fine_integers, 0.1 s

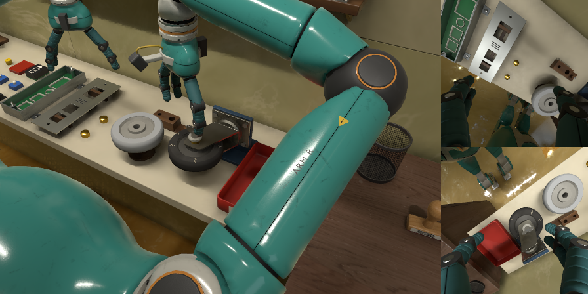R 396 -4 224, 0 1 -100, 51 86 1, 101, tips 0 -60 145, 12 58 147, -12 58 147. L 452 332 189, 0 0 -100, 52 -86 0, 126, tips 0 75 145, 12 -74 147, -12 -74 147. Base. Camera -20 -330 624, 63 37 -69, 52 -86 1
39644,-432,22368,8262,30307,90,10135,0,-6036,14537,1152,5809,14652,-1151,5809,14652,45189,33156,18931,-30241,-8406,27,12610,0,7514,14544,1152,-7408,14653,-1151,-7408,14653,0,0,0

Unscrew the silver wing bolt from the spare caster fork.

40860,-81,20669,12397,28855,88,8585,0,-5436,14537,1151,4609,14652,-1152,4609,14652,44394,30785,18731,-28724,-12660,34,12610,0,7514,14544,1152,-7408,14653,-1152,-7408,14653,-16,-19,-1
